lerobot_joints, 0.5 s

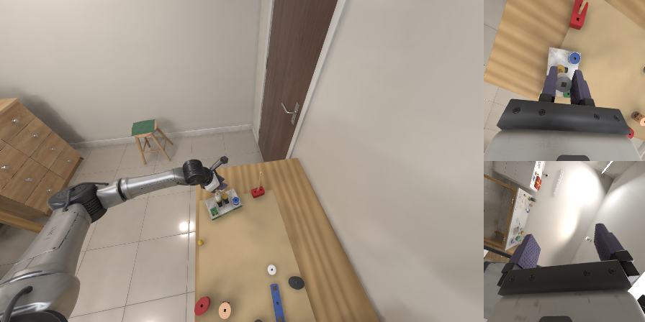R joints 139 6 9 103 143 -54 102, -157 -241 988, -85 49 -20, -41 -35 84, 94. L joints 43 57 -61 106 -119 53 6, 531 277 201, 41 -33 -85, -62 -79 0, 25. Torso joints 489. Base. Head 25 51. Camera 229 32 833, 57 27 -78, 43 -90 0
{"right_j1.pos": 138.8, "right_j2.pos": 6.5, "right_j3.pos": 8.8, "right_j4.pos": 102.7, "right_j5.pos": 143.4, "right_j6.pos": -53.6, "right_j7.pos": 102.2, "right_grip.pos": 100, "left_j1.pos": 43.2, "left_j2.pos": 57.3, "left_j3.pos": -61.2, "left_j4.pos": 105.6, "left_j5.pos": -119.1, "left_j6.pos": 52.7, "left_j7.pos": 6.2, "left_grip.pos": 26, "t1.pos": 489.0, "forward.pos": 0.0, "left.pos": 0.0, "turn_left.pos": 0.0, "pan.pos": 25.3, "tilt.pos": 51.1}

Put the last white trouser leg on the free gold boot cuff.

{"right_j1.pos": 138.8, "right_j2.pos": 6.5, "right_j3.pos": 8.8, "right_j4.pos": 102.7, "right_j5.pos": 143.4, "right_j6.pos": -53.6, "right_j7.pos": 102.2, "right_grip.pos": 100, "left_j1.pos": 43.4, "left_j2.pos": 55.2, "left_j3.pos": -61.4, "left_j4.pos": 103.9, "left_j5.pos": -120.6, "left_j6.pos": 53.1, "left_j7.pos": 7.5, "left_grip.pos": 21, "t1.pos": 489.0, "forward.pos": -0.1, "left.pos": -0.1, "turn_left.pos": 0.0, "pan.pos": 25.3, "tilt.pos": 51.1}
